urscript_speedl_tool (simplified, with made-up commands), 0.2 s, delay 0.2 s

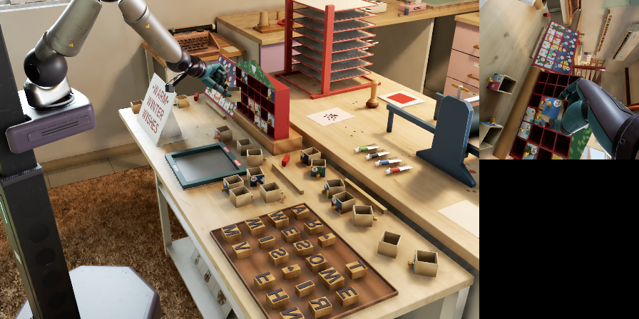R -59 599 1559, 75 66 1, -3 1 100, 25, tips 15 19 124, 15 72 126, 7 45 63, -10 43 56, -22 42 51. Base. Camera 788, -1 49 87, 100 3 0

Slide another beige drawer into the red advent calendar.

speedl(in_tool([-0.054, -0.157, 0.007, -0.35, -0.04, -0.30]), a=5)
rq_move(229)
set_thumb([0.000, 0.000, 0.000])
set_index([0.000, 0.000, 0.000])
set_middle([0.000, 0.000, 0.000])
set_ring([0.000, 0.000, 0.000])
set_little([0.000, 0.000, 0.000])
set_base([0.000, 0.000, 0.00])
